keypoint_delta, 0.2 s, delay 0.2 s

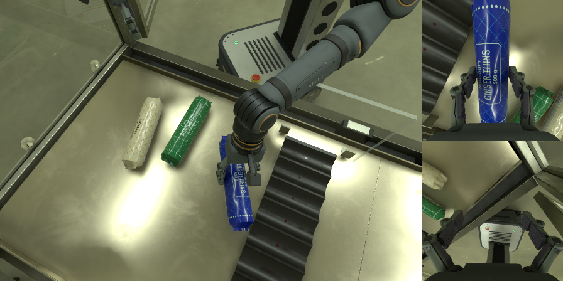R -245 531 643, 14 99 -6, -33 11 94, 106. L 54 603 180, -10 96 -27, -99 -13 -10, 62. Camera 698, -1 90 43, 100 1 0

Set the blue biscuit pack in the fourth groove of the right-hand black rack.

R500500500 L539501473534496470495499513
